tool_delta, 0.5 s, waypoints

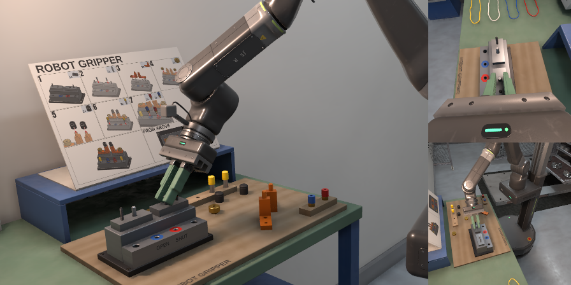R -116 341 939, -48 75 -45, -68 0 74, 15. Base. Camera 1308, -2 25 97, 100 6 0

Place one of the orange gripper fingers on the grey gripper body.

R501497450503496496533 B500500500
